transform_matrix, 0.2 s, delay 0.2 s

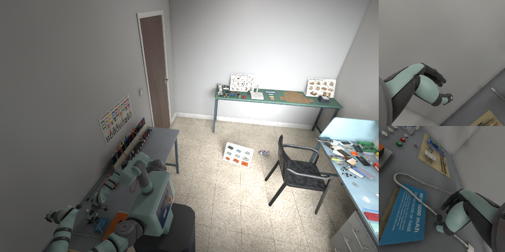R 508 47 801, 0 0 -100, 55 83 0, 5, tips 14 27 90, 15 53 91, 5 36 62. L 501 237 1145, 34 -1 -94, -94 0 -34, 28, tips 12 -18 104, 17 -59 105, 4 -60 105. Base. Camera -351 636 2147, 18 -81 -55, -98 -21 -1
right matrix: -0.834 0.552 0.000 0.508 0.552 0.834 0.003 0.047 0.002 0.003 -1.000 0.801; gripper: 0.005; thumb: 0.014 0.027 0.090; index: 0.015 0.053 0.091; middle: 0.005 0.036 0.062
left matrix: -0.008 -0.940 0.342 0.501 -1.000 0.005 -0.009 0.237 0.007 -0.342 -0.940 1.145; gripper: 0.028; thumb: 0.012 -0.018 0.104; index: 0.017 -0.059 0.105; middle: 0.004 -0.060 0.105
base: 0.000 0.000 0.000

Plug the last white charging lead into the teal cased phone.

right matrix: -0.862 0.508 -0.001 0.505 0.508 0.862 0.003 0.051 0.002 0.002 -1.000 0.782; gripper: 0.007; thumb: 0.014 0.026 0.090; middle: 0.005 0.037 0.063
left gripper: 0.029; thumb: 0.012 -0.019 0.104; middle: 0.003 -0.060 0.105
